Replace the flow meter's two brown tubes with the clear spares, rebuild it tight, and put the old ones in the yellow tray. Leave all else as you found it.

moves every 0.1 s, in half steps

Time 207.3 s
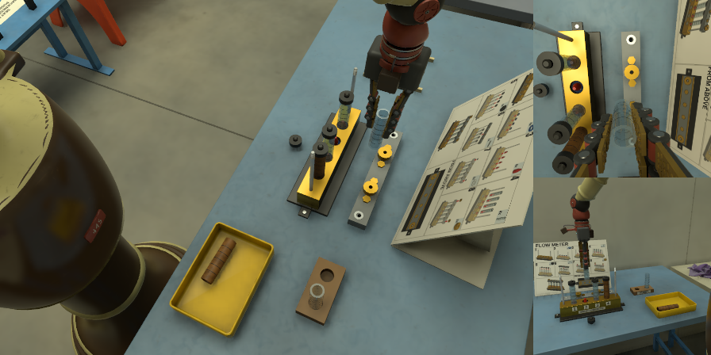C559 R546663376499600499589500455023e460533360

R444494573
R421494555
R422494539
R439496526
R458498517
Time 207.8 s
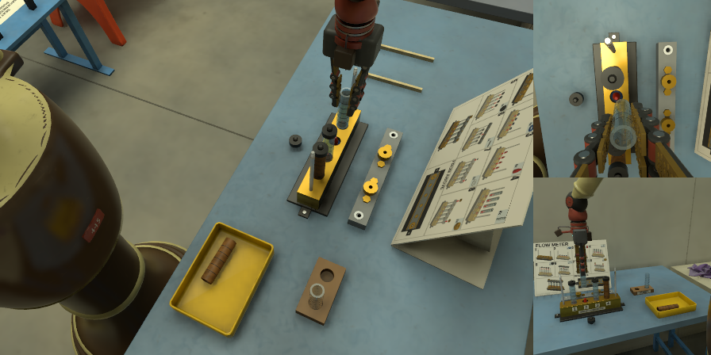C559 R530662390501600500589499455023e452525367

R480498509
hold
hold
hold
hold
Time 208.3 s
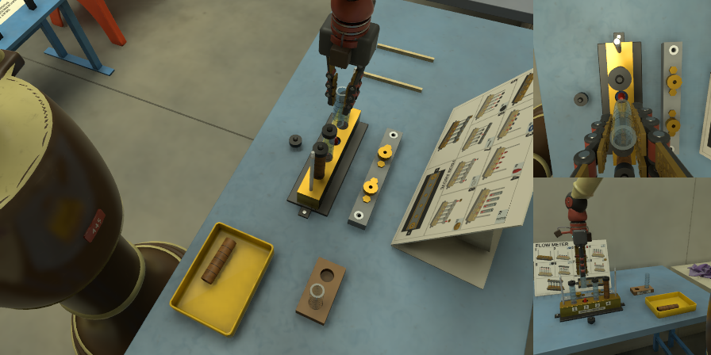C559 R529663391500600500589500455023e451524368

hold
R494494499
hold
hold
hold
R498506498
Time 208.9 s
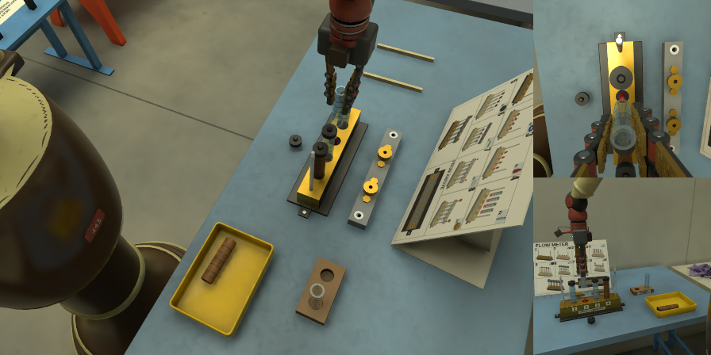C559 R528662391500600500589500455023e451524368

R496520497
R496534497
R498542500
R498548500
R496548499
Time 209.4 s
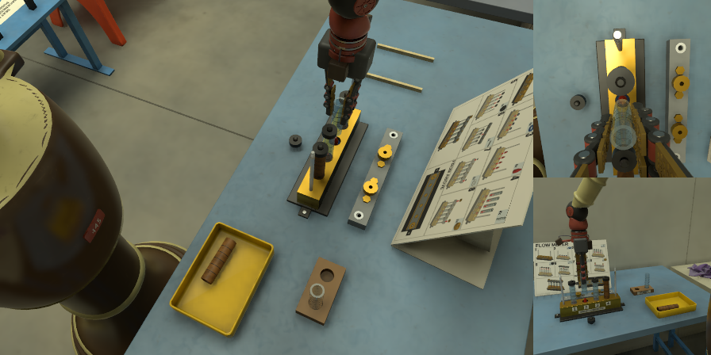C559 R528672391499600500589501455023e454530369

R496538497
R496530497
R496524497
R496520499
R496510499
